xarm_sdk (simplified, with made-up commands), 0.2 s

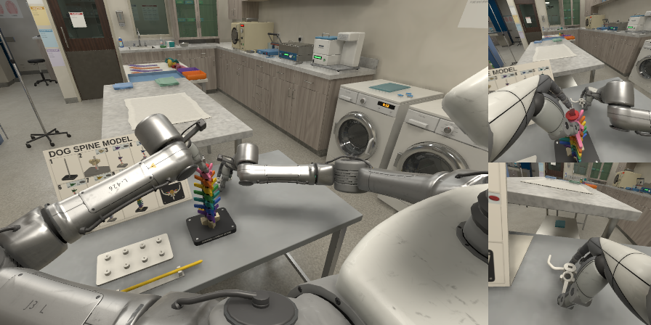R 816 20 800, 12 40 -91, 95 -30 0, 43, tips 12 9 134, 16 90 136, 7 47 74, -11 44 66. L 637 129 1015, 4 -51 -86, -100 -2 -3, 19, tips 15 -26 134, 16 -76 135, 7 -46 80, -11 -43 71. Base. Camera 21 287 1394, 77 -37 -51, -43 -90 0
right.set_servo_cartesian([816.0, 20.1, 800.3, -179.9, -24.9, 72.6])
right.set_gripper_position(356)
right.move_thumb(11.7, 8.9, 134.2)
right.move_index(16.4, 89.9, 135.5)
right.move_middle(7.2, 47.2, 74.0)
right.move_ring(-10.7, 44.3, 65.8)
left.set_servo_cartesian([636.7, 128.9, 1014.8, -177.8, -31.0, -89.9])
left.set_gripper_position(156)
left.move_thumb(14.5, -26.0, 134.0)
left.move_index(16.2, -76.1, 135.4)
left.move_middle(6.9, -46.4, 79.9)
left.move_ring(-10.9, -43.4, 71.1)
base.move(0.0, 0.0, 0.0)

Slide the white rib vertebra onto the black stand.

right.set_servo_cartesian([815.8, 21.2, 802.6, -179.8, -24.9, 72.7])
right.set_gripper_position(234)
right.move_thumb(11.7, 12.0, 134.3)
right.move_index(16.8, 87.6, 135.5)
right.move_middle(7.2, 47.2, 73.9)
right.move_ring(-10.7, 44.4, 66.1)
left.set_servo_cartesian([636.7, 129.0, 1014.7, -177.8, -30.9, -89.9])
left.set_gripper_position(157)
left.move_thumb(14.6, -25.8, 134.5)
left.move_index(16.0, -75.6, 135.3)
left.move_middle(6.8, -46.7, 79.9)
left.move_ring(-10.9, -43.4, 70.3)
